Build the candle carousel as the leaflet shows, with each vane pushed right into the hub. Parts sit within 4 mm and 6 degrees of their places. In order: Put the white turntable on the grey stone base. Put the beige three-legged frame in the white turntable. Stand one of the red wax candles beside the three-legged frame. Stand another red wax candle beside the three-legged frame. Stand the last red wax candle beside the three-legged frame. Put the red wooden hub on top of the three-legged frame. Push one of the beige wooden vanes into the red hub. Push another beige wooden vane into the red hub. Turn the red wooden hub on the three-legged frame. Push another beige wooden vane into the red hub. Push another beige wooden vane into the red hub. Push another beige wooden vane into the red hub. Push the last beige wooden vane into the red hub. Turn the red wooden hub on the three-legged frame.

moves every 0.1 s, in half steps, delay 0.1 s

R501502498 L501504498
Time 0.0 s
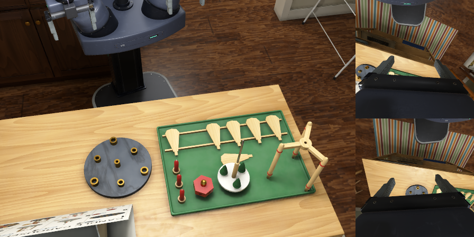C554 R421695481500600500592500540110e380635542 L508700518500600500592500540110e523633591

R501502498 L501502498 B504501497
B515504488
B529507477
B542510466
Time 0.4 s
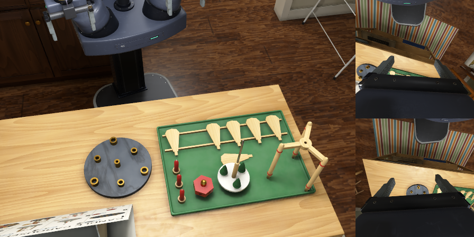C554 R420695477500600499593500536110e382635539 L509700512500600499593500537110e527633583

B551511460
B558513455
B558513454
B553512457
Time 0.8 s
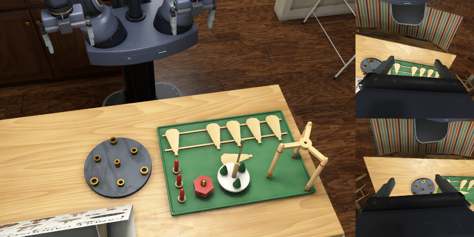C554 R421696460500600500597500524110e390635529 L513701483500600500597500524110e539633553

B549511463
B539507473
B524504481
hold
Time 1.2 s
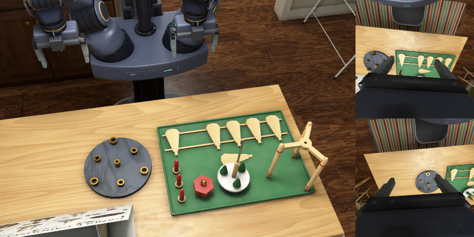C554 R418696448500600500599500515110e394635524 L512701463500600500599500516110e546633535

hold
hold
hold
hold
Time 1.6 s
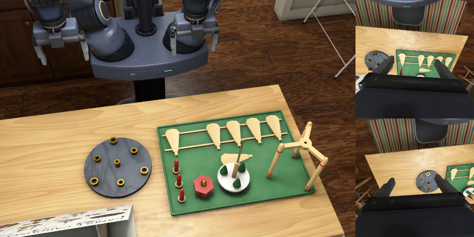C554 R419695450500600500599500515110e394635524 L513700464500600500599500516110e546633534

hold
hold
hold
hold
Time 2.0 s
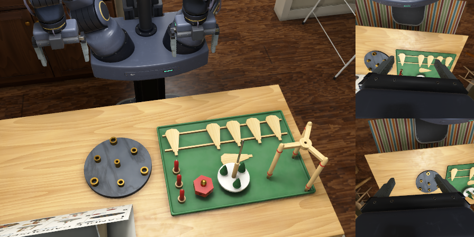C554 R419695450500600500599500515110e394635524 L513701464500600500599500516110e546633534

R498508494496500499500 L505504496496500499500
R498514484491500498500 L509508489491500498497
R494524472485500498500 L515514479487500499500
R491532461479500498500 L521516469483500499494
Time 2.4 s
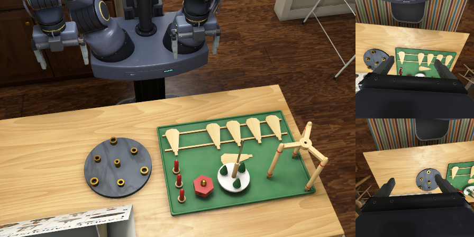C554 R418698446501600494599500515110e394635524 L514702462501600494599500516110e547633535

R488538449472500495500 L529518461478500496500
R486542444467500495500 L531520456474500495493
R487544439467500495500 L533520454472500495500
R487546437467500495500 L533520454472500495497
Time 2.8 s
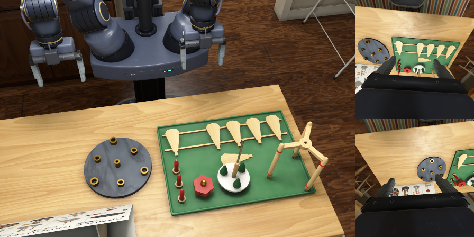C554 R415707434504596473599500515110e394634524 L521706452504597477599500515101e548634537

R489544439467500495500 L533520454472500497500
R487542439465500495500 L531520454472500497497
R487540439465500495500 L531522454474500495500
R488538441468500496500 L529520455474500495497
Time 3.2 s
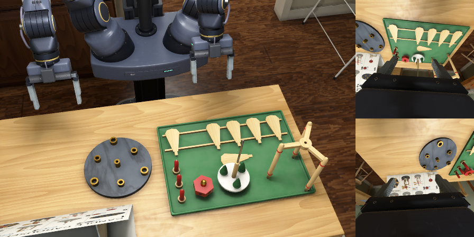C554 R413716420508587451599500516110e394635520 L528710442506591458599500515095e548634536

R485540440467500495500 L531520456472500495500
R486540442467500495500 L532518458472500495500
R488536449470502496500 L527516463476502496500
R491530459476502496500 L523512471481500497500
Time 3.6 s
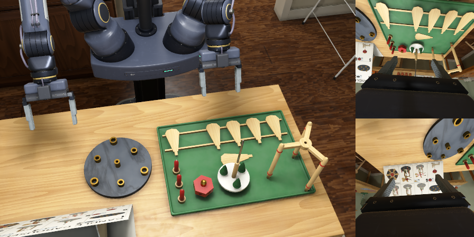C554 R410724408510573433599500515110e393637511 L534714432509581442599500515092e548634534

R494520472483500499500 L516510481487500497500
R495512483489500499500 L509506489492500500503
R500506492 L505504495
hold
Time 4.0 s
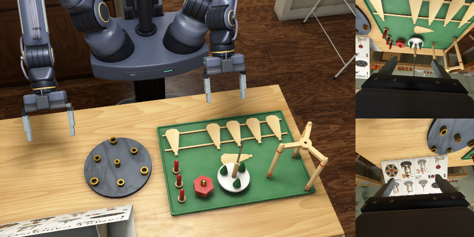C554 R409727403511567427599500515110e393638505 L536715429509577437599501515092e548634533

L501500502499500498500
L501500504499500498495
hold
L499502502
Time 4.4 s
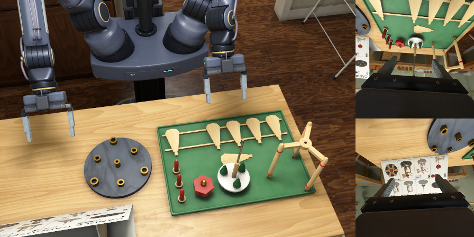C554 R409727403511567427599500515110e393638505 L536715429510577436599500515095e548634533

L499502502500500500505
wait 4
R501504504 L502502501
hold
L501502504
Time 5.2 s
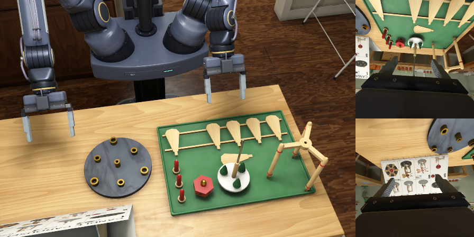C554 R409727403511567427599500515110e393638505 L536715429510577437599500515090e548634533

hold
hold
R502508499498496501500 L502508493496500499496
R504514499498490499500 L505516482492500500488
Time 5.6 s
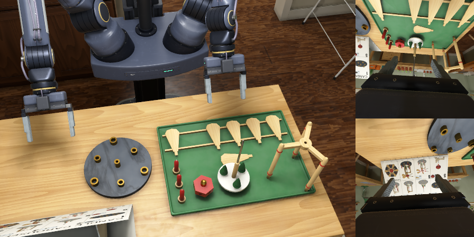C554 R409727403511567427599500515110e392638505 L537715429510576436599500515090e547634532

R505522496498486499500 L507524471489500499500
R505524495496484499500 L507528465487500497476
R509526493493482498500 L506530463485500498500
R505524495495484497500 L507526467487500497500
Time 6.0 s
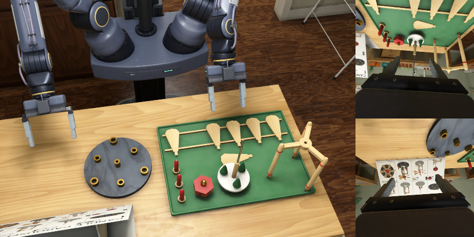C554 R410732402520565427597500526110e381645502 L538720421511571430599500515066e543634524

R503524495495486497500 L508526469487500497500
R505522495496486499500 L508526469487500499489
R507526496496482499500 L509532464487500497500
R509530495493478498500 L512536455482500497500
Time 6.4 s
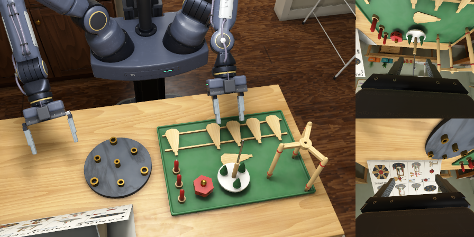C554 R411737400529562427593500537110e369654500 L539726414511564424599500515055e542637514

R507532494493478496500 L511536449481500499492
R506528492493480498500 L510532454481500499500
R505526495495482497500 L506528461483500499500
R504518499496488499500 L503518474487500499500
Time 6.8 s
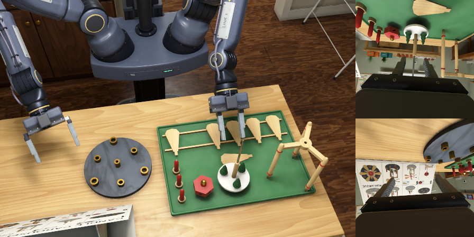C554 R412743398543558431585500553110e354673500 L542734402513552416599500515047e551646501

R502510501498492499500 L503512487
R502504501 L503506497496500499500
L502502499498500501503
L502502501
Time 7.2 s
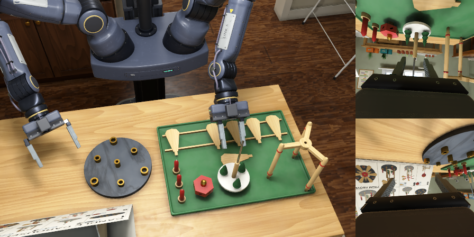C554 R412745398546557432583500556110e351678500 L542735400513550414599501515047e553648499

hold
L501502504500502500497
hold
hold
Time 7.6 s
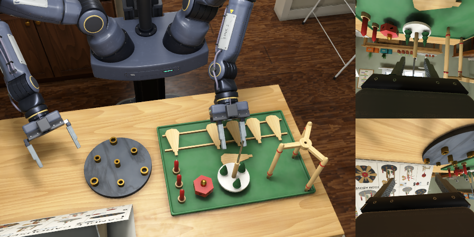C554 R412745398546557432583500556110e351678500 L542735400512550414599501514050e553648499

hold
hold
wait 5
L501506496499498498503
L503510487499498498496
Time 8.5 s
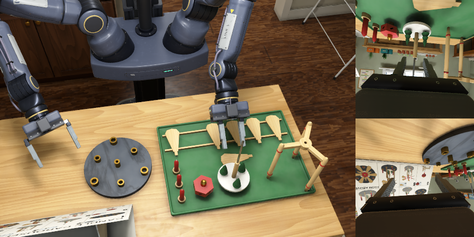C554 R412745398546557432583500556110e351678500 L542735400512550414599501514045e553648498

L504516476
L506522469500500500491
L506526463
L506528461500500500492
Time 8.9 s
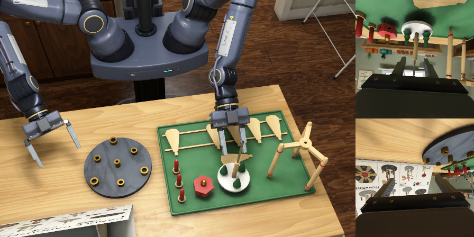C554 R412745398546557432583500556110e351678500 L543739394513550414599500515036e553653492

L505526465
L507520471
L507514479
L505510488
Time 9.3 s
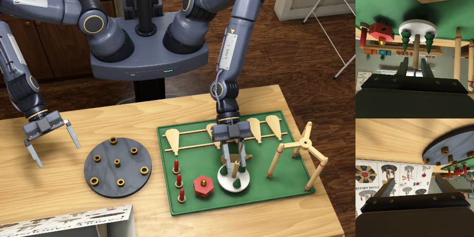C554 R412745398546557432583500556110e351678500 L544744386513550414599500515033e553658486

hold
L502502501500500500503
hold
hold
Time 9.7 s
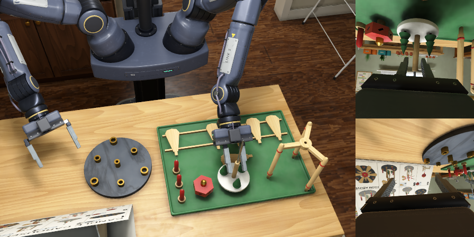C554 R412745398546557432583500556110e351678500 L544745385513550414599500515033e553659486

hold
L502500501500500500497
hold
hold
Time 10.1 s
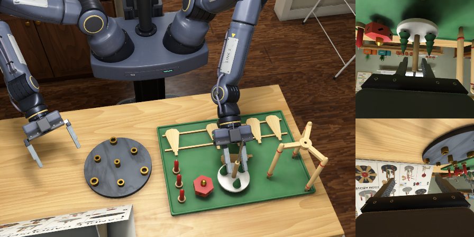C554 R412745398546557432583500556110e351678500 L544745385513550414599500515032e553659486

hold
L501502502500500500468
hold
hold
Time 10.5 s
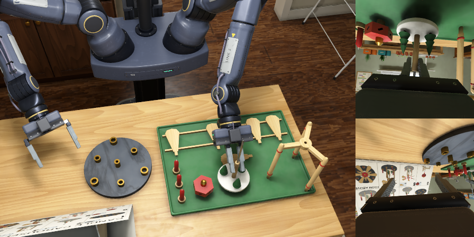C554 R412745398546557432583500556110e351678500 L544745385513550415599499515013e553659486

hold
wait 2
L501490504
L501476504
L501458502
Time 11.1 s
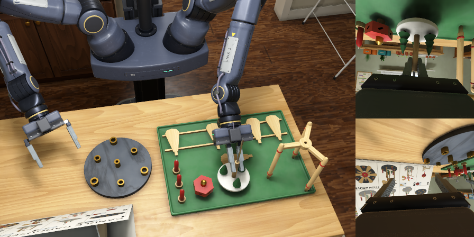C554 R412745398546557432583500556110e351678500 L544742385513550415599499515013e553657487

L498446501
L492430502498502501500
L487420504
L477424506500506500500
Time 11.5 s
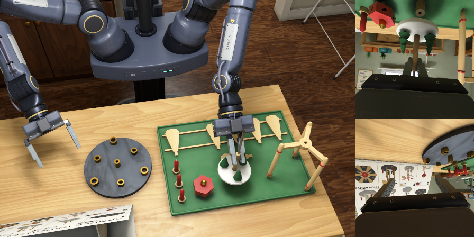C554 R412745398546557432583500556110e351678500 L543728385512550414599500514013e548649494

L462434506500508500500
L445460511500510500500e459472524
L427482514500514500500
L417496515500516500500
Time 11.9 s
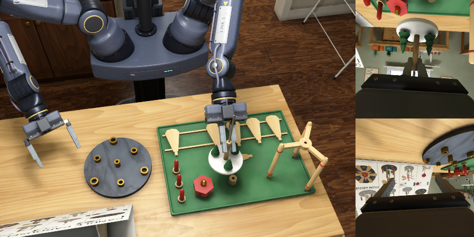C554 R412745398546557432583500556110e351678500 L531718387505550414600500506013e541643499

L415500515500516500500
L412504518500518500500e479496498
L412506520500518500500
L412504520498516501500
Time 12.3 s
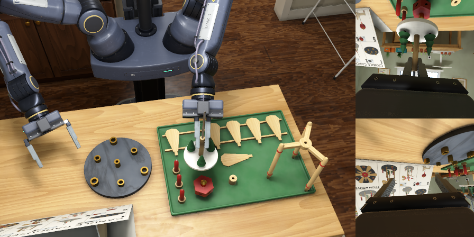C554 R412745398546557432583500556110e351678500 L511719390494550414600500493013e537642499

L416504519500516500500
L412504520500518500500e472498497
L410502519500518500500
L412504518500516500500
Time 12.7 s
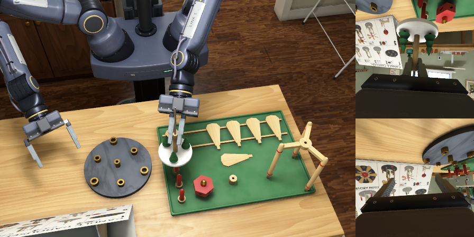C554 R412745398546557432583500556110e351678500 L490719394483550415598499480013e532643498

L415502515500516500500
L414502518498518501500e469502492
L412502520498518501500
L412506520501516502500
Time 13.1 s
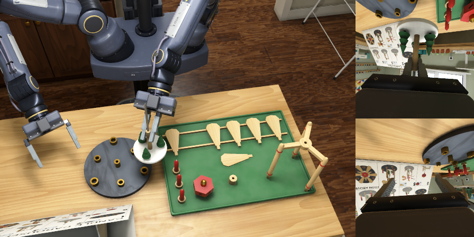C554 R412745398546557432583500556110e351678500 L473719397473550417595499469013e526643496

L419514516501514502500
L428532512500514500500
L436548508500512500500
R502500501 L449548504500510500500
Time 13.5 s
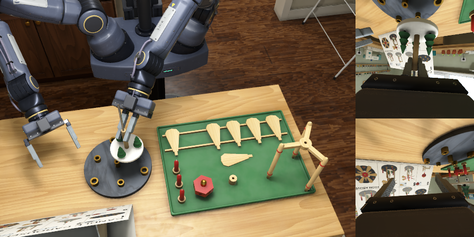C554 R412745398546557432583500556110e351678500 L457726399465550421592500460013e521648489

L462540504498508501500e481526470
L474530505
L485518504500502500500
L492508502
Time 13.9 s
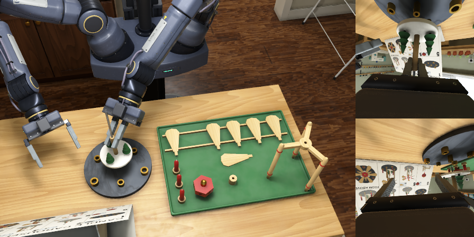C554 R412745398546557432583500556110e351678500 L450732400462550422590499456013e517653484

L499504502
L503502503
hold
hold
hold
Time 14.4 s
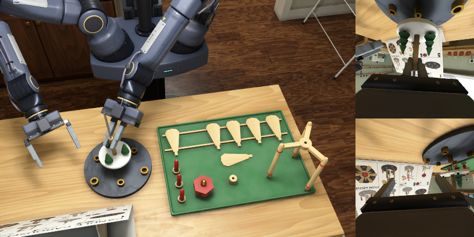C554 R412745398546557432583500556110e351678500 L449733400462550422590499456013e517653484

hold
L503502503
L503504503
L501508504
L501510504
L501512504
L502510501
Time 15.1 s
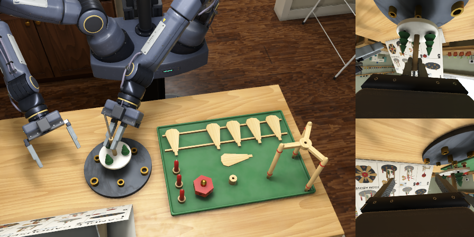C554 R412745398546557432583500556110e351678500 L449735400462550422590499456013e518654482

L502510501
L501512504
L501512504
L502512501
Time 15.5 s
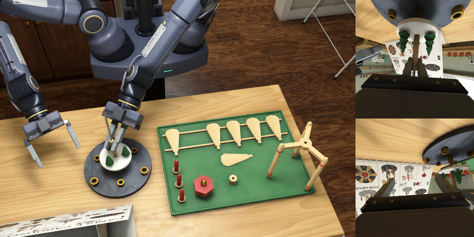C554 R412745398546557432583500556110e351678500 L449737400462550422590499456013e518656481

L502512501
L502512501
L502512501
L502512501
